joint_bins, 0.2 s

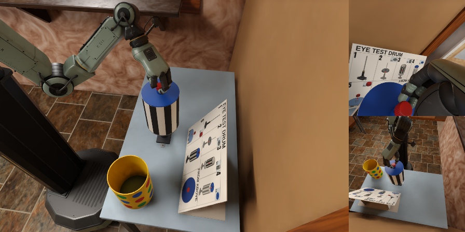R joints -37 16 113 -38 -111 53, 542 204 1130, 0 0 -100, 81 -59 0, 25, tips 17 32 148, 32 75 151, 8 77 150, -13 52 68. Torso joints 842. Camera 760 -339 1715, -17 57 -80, 96 27 -1

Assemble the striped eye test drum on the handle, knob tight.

128 128 128 128 128 128 81 128 123 128 128 136 128 128 134 128 128 128 130 128
